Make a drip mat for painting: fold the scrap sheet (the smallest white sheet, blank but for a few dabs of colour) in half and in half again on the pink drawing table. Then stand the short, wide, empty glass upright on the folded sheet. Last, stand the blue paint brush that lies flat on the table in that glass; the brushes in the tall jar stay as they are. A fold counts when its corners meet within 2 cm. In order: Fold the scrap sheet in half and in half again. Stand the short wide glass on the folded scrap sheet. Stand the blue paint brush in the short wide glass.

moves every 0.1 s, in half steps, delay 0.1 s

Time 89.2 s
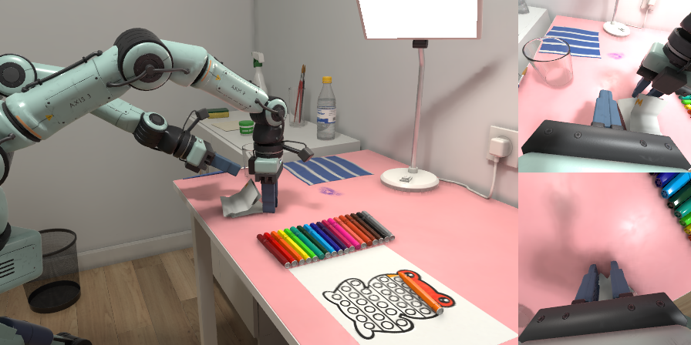C518 R507600496500600500479500402024e451510458 L488584519584552517520500402000e373521497

R499478504499500501503
R492468503502502510500
R480466504505506521503
R472472504509508532500
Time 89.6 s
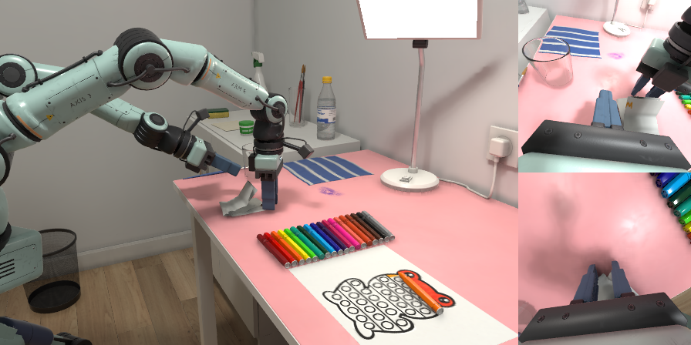C518 R507597497498600500479500402030e451509458 L488584519584552517520500402000e373521497

R469480504510510539500
R475488504507506531500
R485494502505504518500
hold
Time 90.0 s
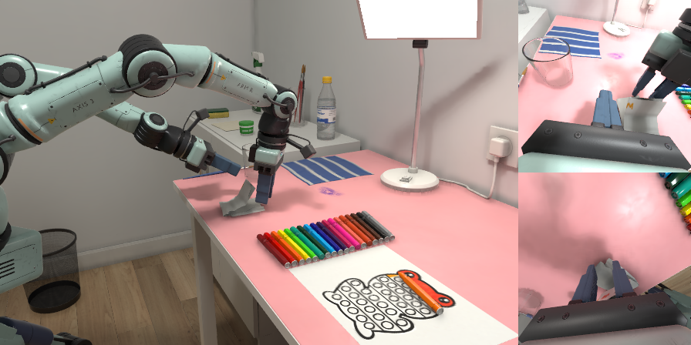C518 R502594497480598505474500403030e453514457 L488584519584552517520500402000e373521497

hold
hold
hold
R499506499500506500485
R497512497500510500500
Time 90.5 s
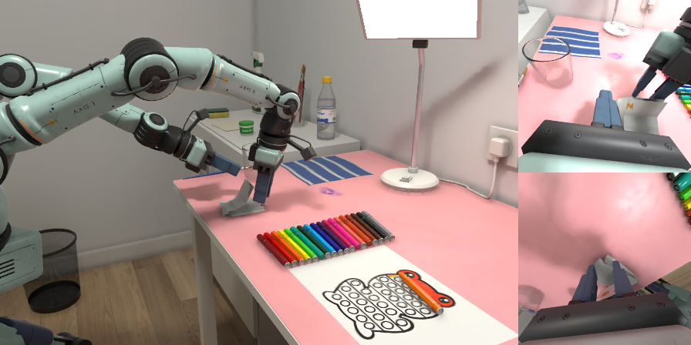C518 R502594497479598506474500404030e453514457 L488584519584552517520500402000e373521497

R497518497500510500500
R499520499
R500520500500504500500
R500520500
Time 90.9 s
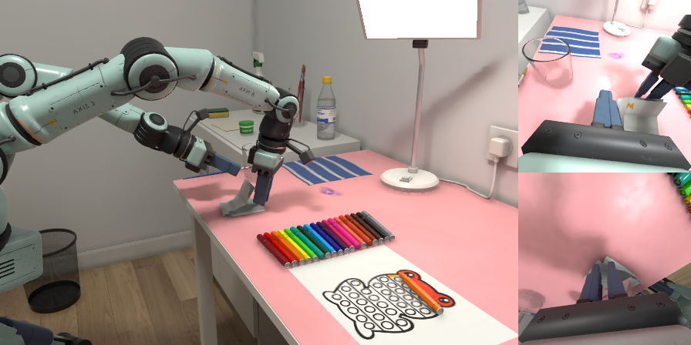C518 R501597497479598507469500405015e454514456 L488584519584552517520500402000e373521497

R500520500
R500520500
hold
hold
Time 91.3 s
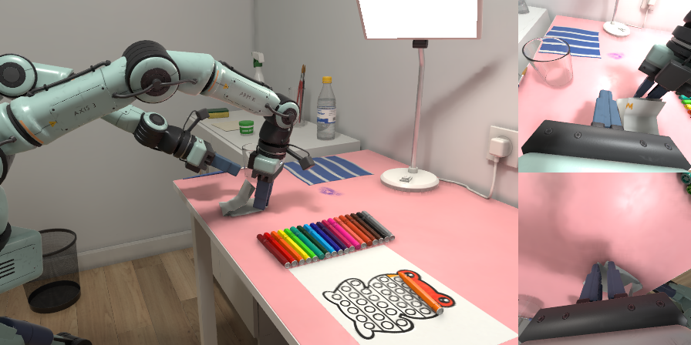C518 R501600497479597507469500405015e454516457 L488584519584552517520500402000e373521497

hold
hold
hold
R500506500500500500496
R500506497
